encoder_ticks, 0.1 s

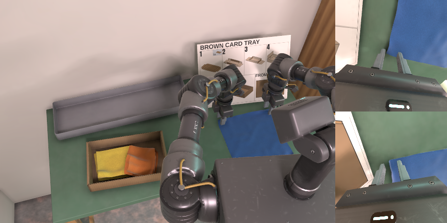R joints 86 6 -123 47 -63 20 35, 649 -193 24, -2 0 -100, -98 -20 2, 33. L joints 86 -9 -123 49 -62 19 -105, 607 32 26, -2 -1 -100, -98 -21 2, 33. Torso joints 805. Base. Camera -242 295 1203, 61 -2 -79, -6 -100 -2
3030,2120,644,2580,1336,2279,2442,33,3031,1950,651,2602,1338,2261,850,33,805,0,0,2048

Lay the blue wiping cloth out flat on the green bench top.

3013,2114,638,2560,1348,2279,2435,33,3015,1942,639,2577,1349,2264,841,33,805,0,0,2048
